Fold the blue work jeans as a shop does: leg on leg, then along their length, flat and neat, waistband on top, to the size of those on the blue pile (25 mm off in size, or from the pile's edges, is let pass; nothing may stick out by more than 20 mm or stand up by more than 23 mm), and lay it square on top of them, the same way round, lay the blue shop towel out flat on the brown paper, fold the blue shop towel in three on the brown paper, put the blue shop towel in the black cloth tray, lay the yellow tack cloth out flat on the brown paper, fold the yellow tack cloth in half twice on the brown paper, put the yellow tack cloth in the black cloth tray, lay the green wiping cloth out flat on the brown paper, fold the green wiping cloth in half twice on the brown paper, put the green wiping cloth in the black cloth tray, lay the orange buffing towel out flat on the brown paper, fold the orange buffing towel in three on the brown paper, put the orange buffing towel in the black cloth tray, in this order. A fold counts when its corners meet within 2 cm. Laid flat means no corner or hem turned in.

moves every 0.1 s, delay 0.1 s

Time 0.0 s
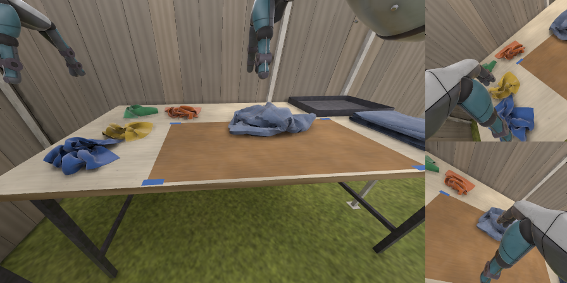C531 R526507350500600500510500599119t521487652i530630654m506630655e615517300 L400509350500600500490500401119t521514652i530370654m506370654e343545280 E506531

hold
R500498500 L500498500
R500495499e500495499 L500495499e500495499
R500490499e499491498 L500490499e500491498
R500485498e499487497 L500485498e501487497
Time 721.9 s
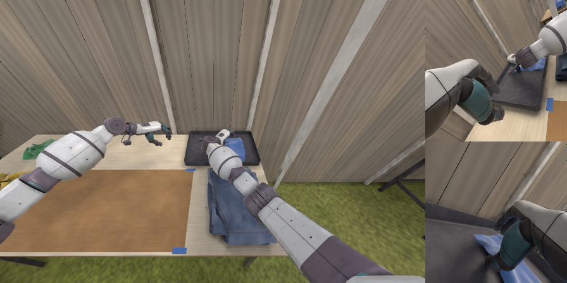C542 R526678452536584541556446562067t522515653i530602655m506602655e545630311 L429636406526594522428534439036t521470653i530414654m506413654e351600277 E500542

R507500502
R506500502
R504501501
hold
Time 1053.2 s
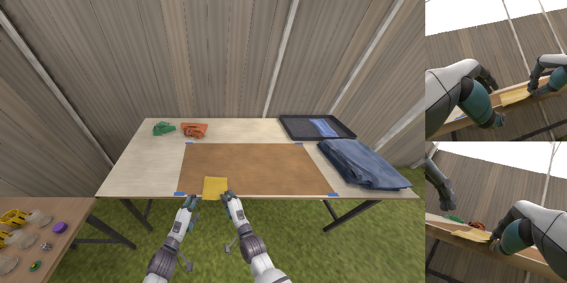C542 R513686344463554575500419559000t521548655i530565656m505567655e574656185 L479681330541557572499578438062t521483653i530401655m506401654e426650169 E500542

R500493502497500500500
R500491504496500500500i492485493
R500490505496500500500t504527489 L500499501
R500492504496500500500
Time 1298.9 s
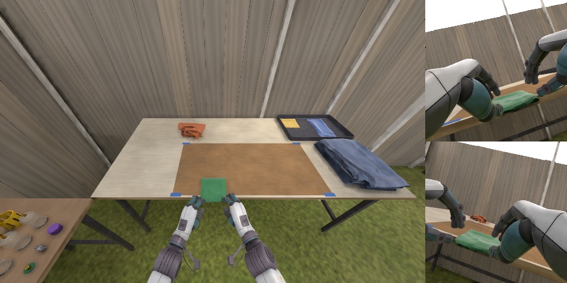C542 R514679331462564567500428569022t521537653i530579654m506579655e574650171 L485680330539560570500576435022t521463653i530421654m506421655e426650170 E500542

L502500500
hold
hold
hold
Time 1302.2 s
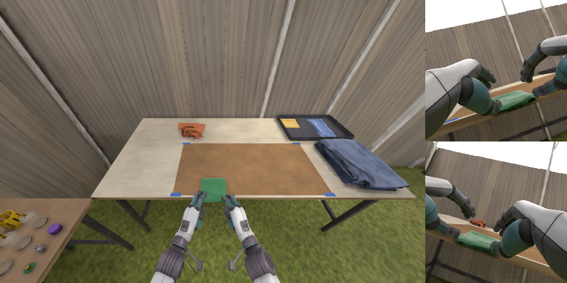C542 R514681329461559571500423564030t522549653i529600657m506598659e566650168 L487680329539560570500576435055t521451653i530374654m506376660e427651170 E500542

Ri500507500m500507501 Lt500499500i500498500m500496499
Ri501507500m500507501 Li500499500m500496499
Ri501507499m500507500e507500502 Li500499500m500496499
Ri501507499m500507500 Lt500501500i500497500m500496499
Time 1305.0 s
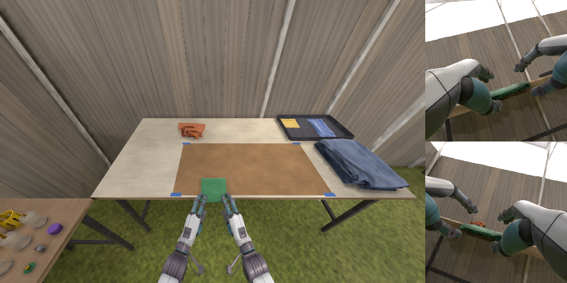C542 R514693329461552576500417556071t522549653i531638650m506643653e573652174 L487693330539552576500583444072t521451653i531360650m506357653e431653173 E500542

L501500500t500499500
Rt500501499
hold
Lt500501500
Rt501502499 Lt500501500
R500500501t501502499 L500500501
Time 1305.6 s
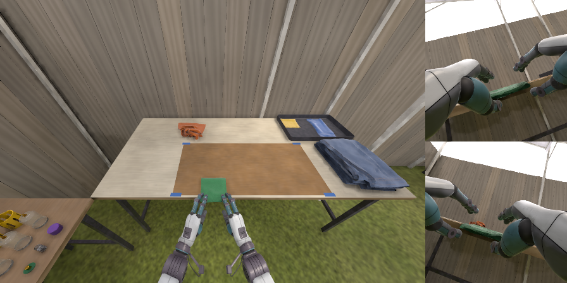C542 R514693329461552576500417556073t522549652i531641649m506643653e573652174 L487693329539552576500583444072t521451653i531360650m506357653e431653173 E500542

R500503505t501503499 L500503505
R500507510 L499507510t500499500
R500509513 L499510514
R500510514 L499510515
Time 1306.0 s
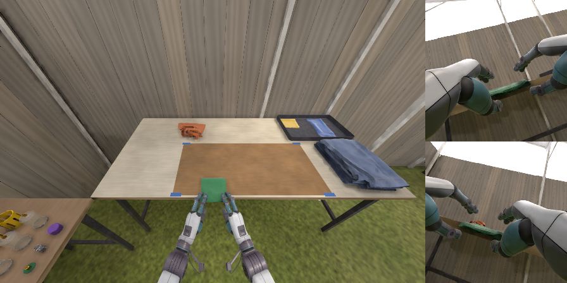C542 R514695332461551577500417556070t523552651i531641649m506643653e573653176 L487695333539552576500583444072t521452653i531360650m506357653e431654175 E500542

R500507515 L499507514t500501500
R500504515 L499503515t500501500
R500500516 L500501516
R500499515 L500499516
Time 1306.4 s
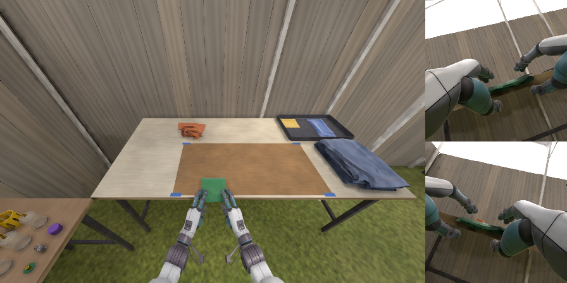C542 R514697339461551577500417556070t523552651i531641649m506643653e573656183 L487697339539552576500583444073t521452653i531360650m506357653e431657181 E500542

R500495513 L500495512t500499500
R500491508 L500491508
R500493503 L500493503
R500497500 L500497500t500501500
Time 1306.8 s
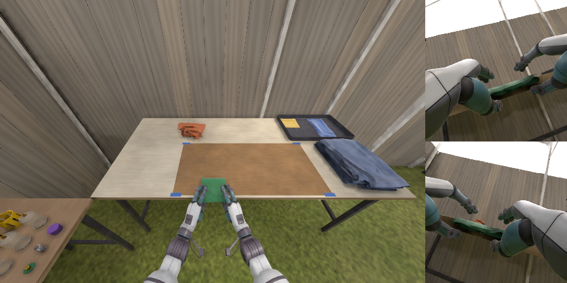C542 R514695344461552576500417556070t523552651i531641649m506643653e573657187 L487695344539552576500583444072t521451653i531360650m506357653e431658186 E500542

R500499500 Lt500501500
hold
hold
Lt500499500
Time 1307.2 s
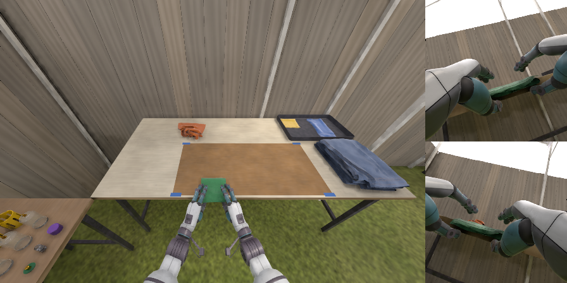C542 R514695344461552576500417556070t523552651i531641649m506643653e573657187 L487695344539552576500583444073t521452653i531360650m506357653e431658186 E500542

R500499500 L500499500
R500497499t499499500 L500497499
R500495499t500500499 L500495499
R500494498 L500494498t500501500
R500494497t500501500 L500494498
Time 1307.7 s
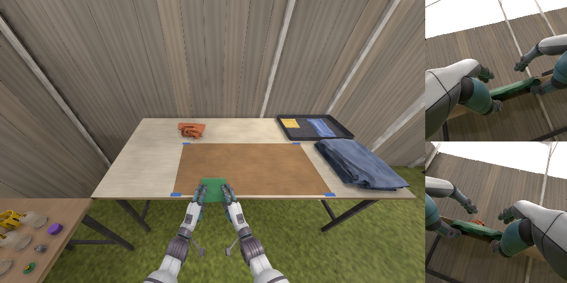C542 R514693344461552576500417556070t522552651i531641649m506643653e573657186 L487693344539552576500583444072t521451653i531360650m506357653e431658185 E500542

R500495497t500501500 L500494497
R500495497 L500494497
R500494498 L500494498t500499500
R500494499 L500494499
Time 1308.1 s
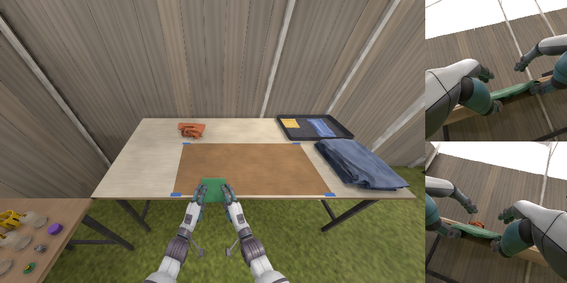C542 R514691342461552576500417556069t523553650i531641649m506643653e573656184 L487691342539552576500583444073t521452653i531360650m506357653e430657183 E500542

R500494500 L500494499
R500494500 L500495500
R500494501 L500494501t500501500
R500495501 L500495501
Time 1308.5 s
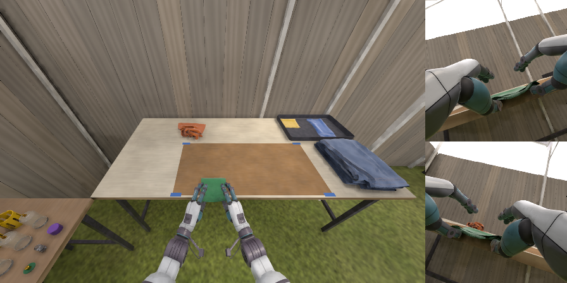C542 R514688342461552576500417556069t523553650i531641649m506643653e573656184 L487688342539552576500583444072t521451653i531360650m506357653e430657183 E500542

L500497500
hold
L500500500t500499500
hold
hold
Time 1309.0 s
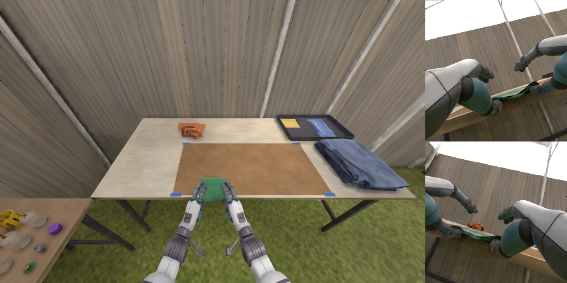C542 R514687342461552576500417556069t523553650i531641649m506643653e573656183 L487687342539552576500583444072t521451653i531360650m506357653e430657183 E500542

R500501501
R500502502 Lt500501500
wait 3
Ri499494503m500493502 Lt500499500
Rm499493502
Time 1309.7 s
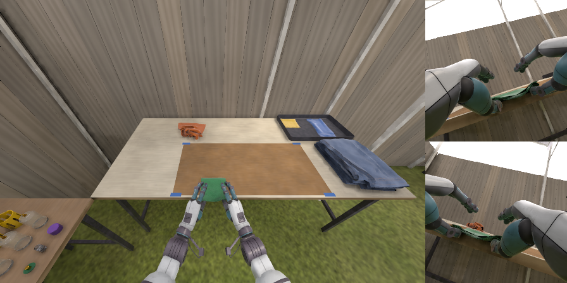C542 R514687343461552576500417556069t523553650i531641649m506643653e573656184 L487687342539552576500583444073t521452653i531360650m506357653e430657183 E500542

Ri501494503m498493502
Ri503494502m497493501
Ri503493502m498493501 Lt500501500
Ri502494502m499493501
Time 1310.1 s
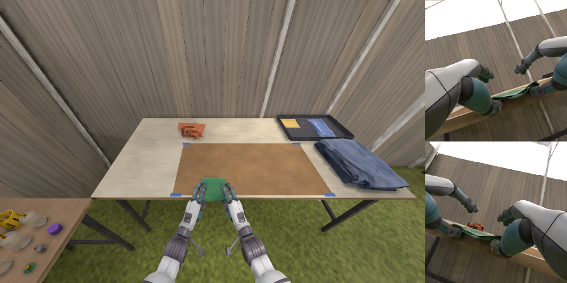C542 R514687343461552576500417556061t522553650i532633652m504635655e573656184 L487687342539552576500583444072t521451653i531360650m506357653e430657183 E500542

Ri501494502m500493501
Ri500494502m500493501
Ri500494502m500493501 Lt500499500
Rt500499501i500493502m500493501
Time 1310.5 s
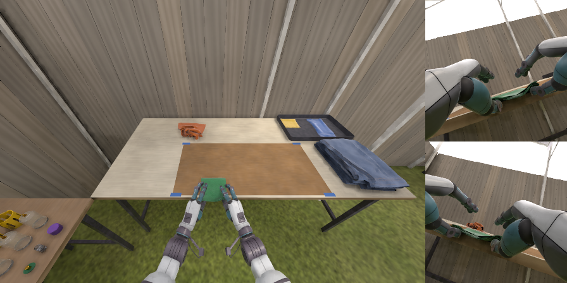C542 R514687343461552576500417556050t523553650i534621656m503626656e573656184 L487687342539552576500583444073t521452653i531360650m506357653e430657183 E500542

Ri500493501m500493500
Ri499493501m500493500
Rt500499500i499493501m500493500 Lt500501500
Rt500499500i499493501m500493500 Li499505502m500507502
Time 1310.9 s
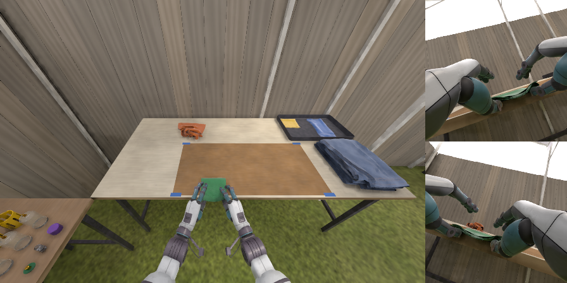C542 R514687343461552576500417556042t522552651i533612658m503617656e573656184 L487687342539552576500583444072t521451653i531360650m506357653e430657183 E500542

Ri500493501m500493500 Lm499507502
Ri500493501m501493500 Li500506503m499507502
Ri500493501m501494500 Lt500499499i502506502m497507501
Ri499493500m501494500 Li503506502m497507501
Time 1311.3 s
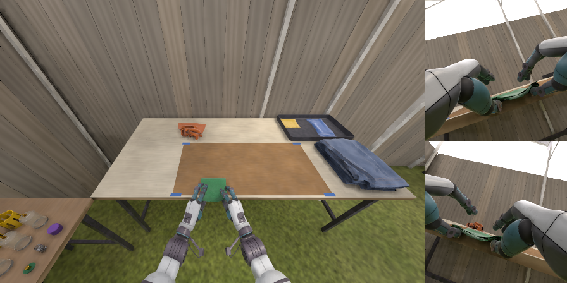C542 R514687343461552576500417556035t523551651i533604659m504608657e573656184 L487687342539552576500583444066t521452653i530368653m505364655e430657183 E500542

Ri499493500m500495500 Li503507502m498507501
Rt500500501i499493500m500495500 Lt501498499i502507502m500507501
Ri500493500m500495500 Lt501497499i500507502m500507501
Rt499499501i500493500m500495500 Li500507502m500507501
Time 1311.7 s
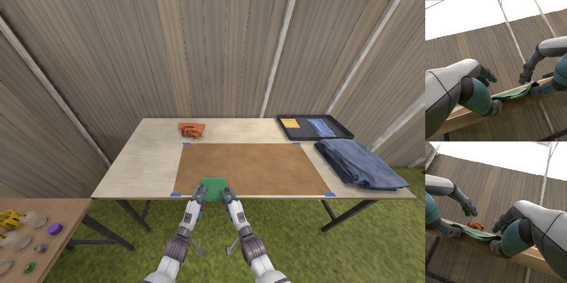C542 R514687343461552576500417556027t523551651i532595660m504602657e573656184 L487687342539552576500583444057t522451652i534376655m503372656e430657183 E500542

Ri500493500m500495500 Li499507501m500507500
Ri499493500m500495500 Li499507501m500507500
Rt500499500i499493499m500495499 Li499507501m501507500
Rm500495499 Li500507501m501507500
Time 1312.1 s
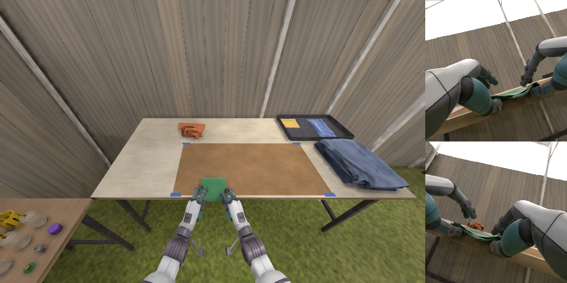C542 R514687343461552576500417556020t522550652i531586659m504596657e573656184 L487687342539552576500583444045t522449651i533385657m503381657e430657183 E500542

Ri500495499m500495499 Li500507501m501507500
Ri500494499m500496500 Li500507501m500507500
Rt500499501i500494499m501496501 Li499507500m500507499
Ri500495499m501496500 Li499507500m500507499
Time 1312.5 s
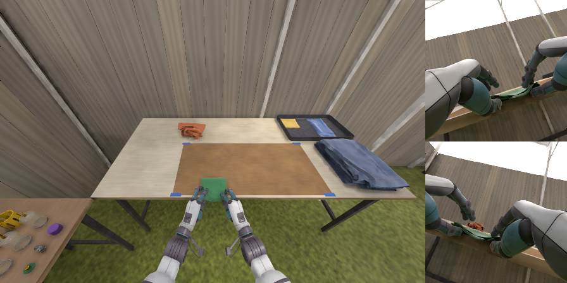C542 R514687343461552576500417556014t522550652i531579658m504590656e573656184 L487687342539552576500583444036t522448651i533393658m504390657e430657183 E500542

Rm501495499 Lt500501500i499507500m500506499
Rt500499500m500495499 Lt500501501i500507500m500505500
Ri500499499m500495499 Li500507500m500504501
Rm500496499 Li500507500m500504501
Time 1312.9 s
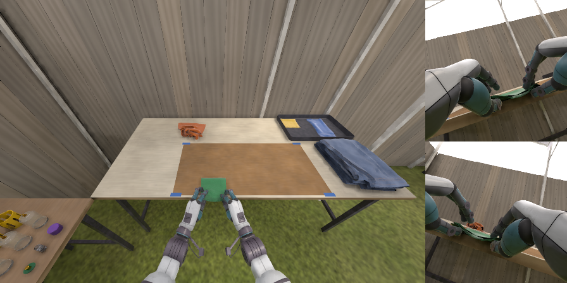C542 R514687343461552576500417556010t522549653i531574657m505584655e573656184 L487687342539552576500583444029t522449651i532402658m504398656e430657183 E500542

Ri499498499m500496499 Lt500501500i499507499m500504500
Ri499496498m500496499 Li499507499m500505499
Ri499495499m500496500 Li499507499m501505499
Ri500496499m500496500 Li500507499m501504500
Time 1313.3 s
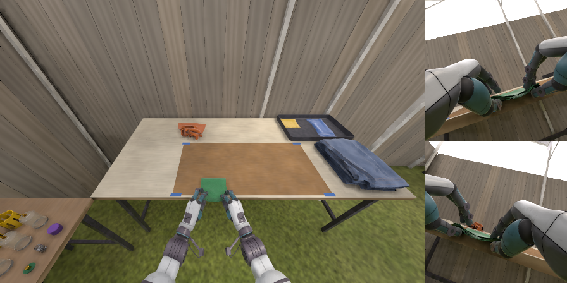C542 R514687343461552576500417556007t522548653i530572656m505579654e573656184 L487687342539552576500583444022t522450652i531411658m504403656e430657183 E500542

Ri500496498m500496499 Li500507499m500504500
Ri500498499m500495499 Li500506499m500504501
Ri500498499m500495499 Li500506499m500504500
Ri500496499m501496499 Lt499501501i500506499m500505500
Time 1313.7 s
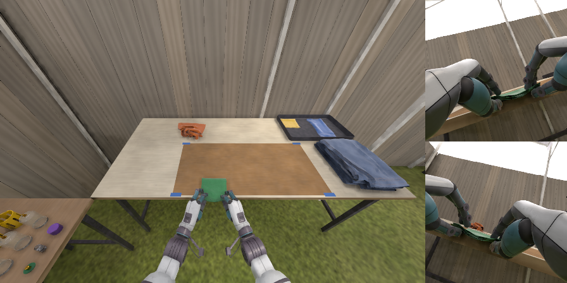C542 R514687343461552576500417556004t521547653i530568654m505574654e573656184 L487687342539552576500583444016t522450652i531419656m504408656e430657183 E500542

Ri500497498m501495498 Li499506498m500505499
Rt500501500i500497499m501495498 Li499506498m500505499
Li499506498m501505499
Ri500496499m500495499 Lt500501500i500505498m501505499
